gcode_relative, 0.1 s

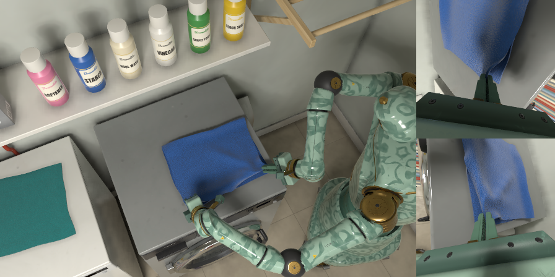R 488 148 893, 72 -3 -69, 58 -51 63, 4. L 706 374 892, 51 -39 -77, -57 51 -64, 3. Camera 458 750 2305, 18 -41 -90, -93 -36 -2

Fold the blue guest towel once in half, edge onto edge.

T1 G91 G1 X-1.5 Y0.6 Z-3.5 A0.0 B0.0 C0.0 S0.0
T2 G91 G1 X-1.1 Y0.2 Z-2.7 A0.0 B0.0 C0.0 S0.0
